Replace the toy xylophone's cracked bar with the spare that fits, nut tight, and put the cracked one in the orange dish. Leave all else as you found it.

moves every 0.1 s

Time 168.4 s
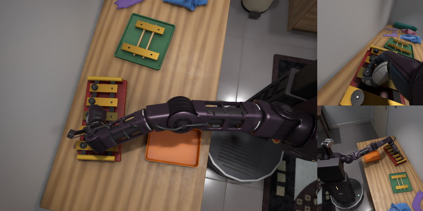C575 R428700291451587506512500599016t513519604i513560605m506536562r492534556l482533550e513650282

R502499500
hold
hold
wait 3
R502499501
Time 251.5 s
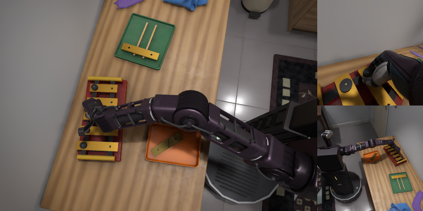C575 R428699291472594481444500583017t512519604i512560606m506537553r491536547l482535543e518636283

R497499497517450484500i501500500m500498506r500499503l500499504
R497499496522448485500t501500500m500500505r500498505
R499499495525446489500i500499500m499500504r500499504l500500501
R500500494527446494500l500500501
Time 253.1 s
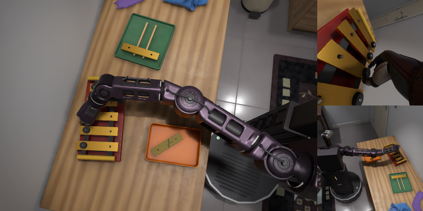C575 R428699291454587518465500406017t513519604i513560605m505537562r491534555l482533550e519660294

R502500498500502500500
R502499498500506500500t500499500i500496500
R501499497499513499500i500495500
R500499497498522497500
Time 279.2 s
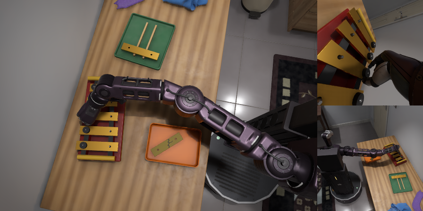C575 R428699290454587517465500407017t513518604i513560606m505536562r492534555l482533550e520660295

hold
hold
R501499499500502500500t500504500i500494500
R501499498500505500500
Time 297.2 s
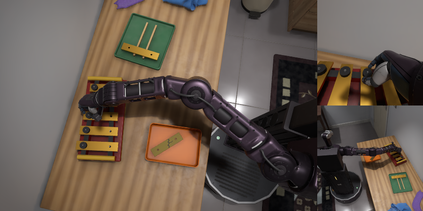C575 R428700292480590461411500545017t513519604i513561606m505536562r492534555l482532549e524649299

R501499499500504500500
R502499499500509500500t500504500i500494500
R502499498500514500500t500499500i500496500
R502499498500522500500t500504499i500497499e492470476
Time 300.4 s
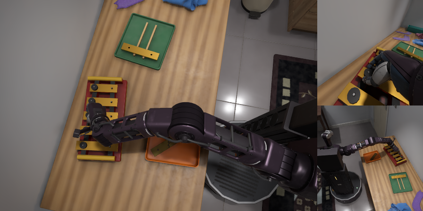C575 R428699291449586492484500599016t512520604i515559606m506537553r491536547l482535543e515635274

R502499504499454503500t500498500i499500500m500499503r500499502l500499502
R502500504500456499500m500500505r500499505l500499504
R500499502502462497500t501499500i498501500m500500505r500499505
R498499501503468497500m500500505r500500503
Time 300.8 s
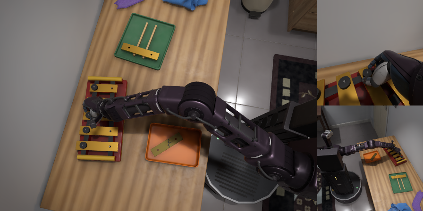C575 R428699292462586466434500575017t512518604i514559606m506537557r491534552l482534546e522633287

R498499500504470496500m500500505r500500502l501499503
R498499500506470495500r500500502
R499499498505475496500
R500499498503485499500r500500502l500500502
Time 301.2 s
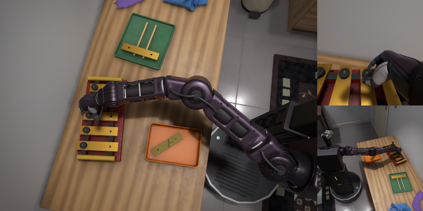C575 R427699292479590461412501547018t513518604i513560606m506537562r492534554l482533549e524647298

hold
hold
Rr500499501
Rt499505500i499494499
R501500498500501500500
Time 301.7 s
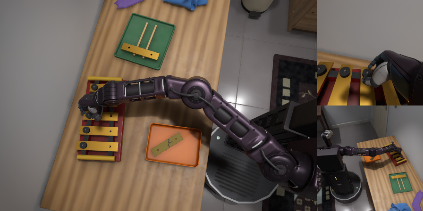C575 R428699292480590461411500545016t513519604i513559606m506537562r492534556l482533550e524649299

R501500498500502500500i500494500
R501500499501505500500t500501500i500499500
R502501499500508500500t501510498i502491498r500500499l500500499
R502501498500512500500t502520494i503482493m500500497r500500497l501500498
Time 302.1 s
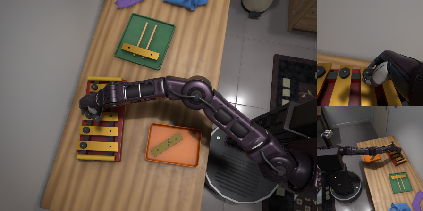C575 R428699292478590462414500551013t513520605i513555605m506537562r492533556l482533550e524646298

R502501498500515500500t503527490i504475489
R502500497500517500500l501500498
R502500497500518500500t503526490m500500497r500500498l501500498
R501500497500520500500i502475489r500500498
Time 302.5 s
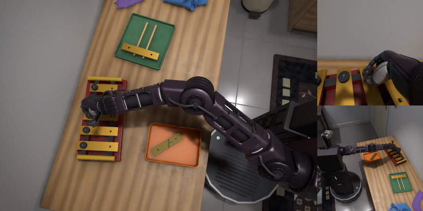C575 R428700292470590468427500568010t511523604i516554605m506537558r492533553l483533548e523638292

R501500497500523500500t505525491m500500497r500500498l500500498
R502500497500526500500
R502500497500528500500t507525491m500500498r500500498l500500498e487495472
R502500497500530500500
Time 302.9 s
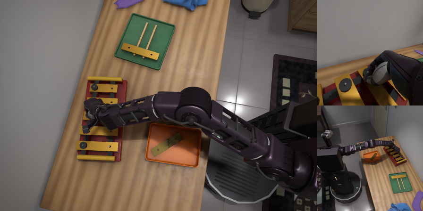C575 R428700292462590480453500589010t511523604i513554605m506537555r492533551l482533546e519633282

R502500497500530500500m500500498r500500498l500501498
R501500496500531500500
R501500496500531500500
R501500496500529501500m500501499r500501499l500501499
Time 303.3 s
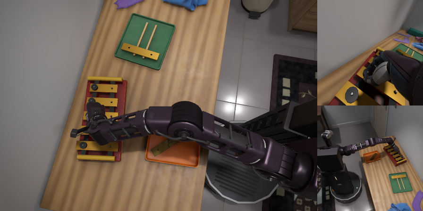C575 R428700291457590497493500600010t510523604i513555605m506537554r492533549l482534544e514638274

R501500496500526501500
R502500497500518500500
R502500498500510500500
R502499499500500500500t510524491i505475489r500501499l500501500
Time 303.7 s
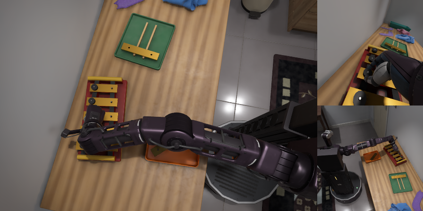C575 R428700291457590509519499598010t509524604i512555605m506538553r492534548l482534543e510647269

hold
hold
hold
Rt511524491r499501500
Rt510523491i504476490
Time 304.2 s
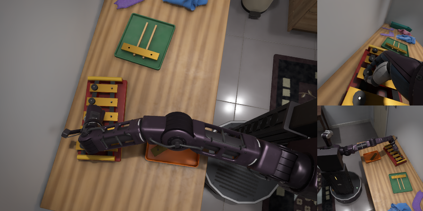C575 R428700291457590508516499599010t510524604i513555605m506538553r492535547l482535543e510646269

Rt505511497i502488496
R501499499500500498500t499500500i499500500r501499500
R500498500500500497500t499497500i497502500
R500499500500500497500t500495500i499503500
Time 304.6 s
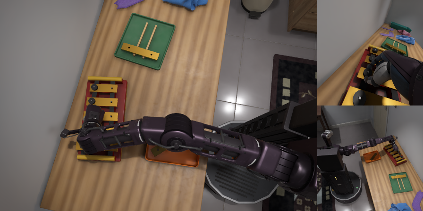C575 R428700291460591507516499599013t509522604i514558606m506538553r492535547l482535543e510647269

R502494500500500498500t502488500i499510499m500499503r500500502l500499502e498501494
R502487499t502489500i498511499m500500505r500499503e500495494
R503476498501500502500t502493501i499507500l501498504e503484498
R505468498502500506500i500502500m499500505r499499505l500499503e508472503
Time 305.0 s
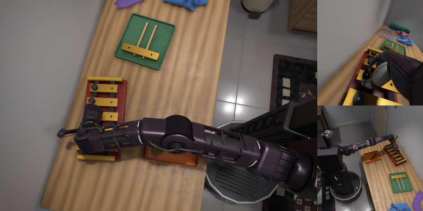C575 R428695291460591508516499599028t511512604i512568605m506538557r492534550l482534545e510645267

R509459497503500511500t501500500i500499500m499499504l500500503
R516453496505501514500t501500500m500499504l500500502
R523451495506501515500t501500500r500500502
R527456494505501514500
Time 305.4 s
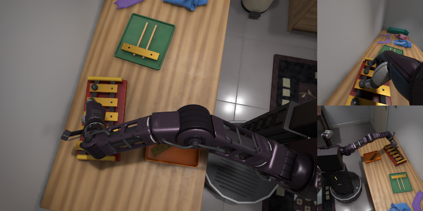C575 R432678290445582513517496598027t512512604i512567605m505537562r491533554l482534548e518625269

R526466494504501511500m500500501l500500501
R520477494503501508500
R512487495
R505494497501500502500
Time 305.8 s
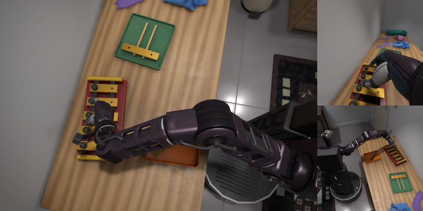C575 R440667288435574517519494598027t512512605i512567605m506537563r492533555l482534549e526614269

R502498499
R501500500500500500500
hold
hold
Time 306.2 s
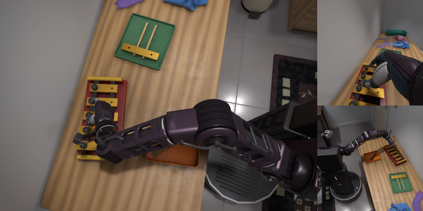C575 R440667288435574517519494598027t512512605i512567605m505537563r492533555l482534549e527613270

R501499499
hold
hold
hold
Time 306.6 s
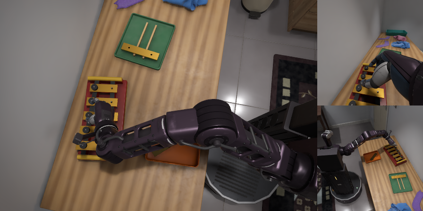C575 R440667288435574517519494598027t512512605i512567605m505537563r492533555l482534549e527613269

hold
hold
hold
hold
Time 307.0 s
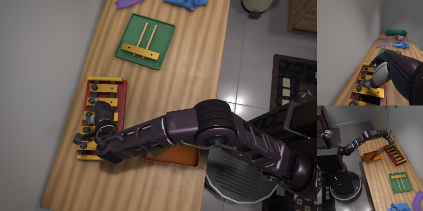C575 R440667288435574517519494598027t512512605i512567605m505537563r492533555l482534549e527613269

done
